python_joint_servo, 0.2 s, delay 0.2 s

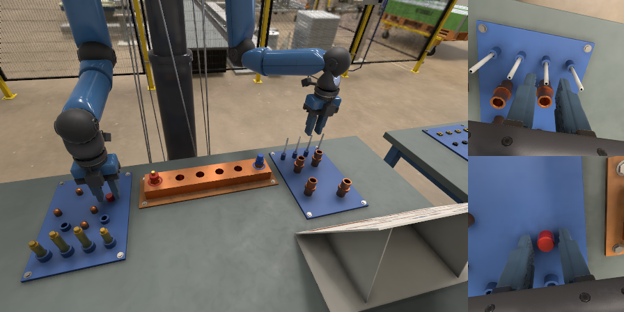R joints 0 -1 90 0 -89 -1, 428 -218 24, 0 0 -100, -1 100 0, 32. L joints 37 0 106 0 -105 -36, 361 425 112, 0 0 -100, -1 100 0, 26. Torso joints 845. Base. Camera 912 -15 539, -72 22 -65, 25 97 5
right.servo_j([0.005, -0.015, 1.574, -0.003, -1.560, -0.017])
right.gripper.move(0.032)
left.servo_j([0.641, -0.008, 1.843, -0.002, -1.833, -0.629])
left.gripper.move(0.026)
torso.move(0.845)
base.move(0.000, 0.000, 0.000)

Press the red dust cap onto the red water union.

right.servo_j([0.005, -0.011, 1.542, -0.003, -1.532, -0.016])
right.gripper.move(0.009)
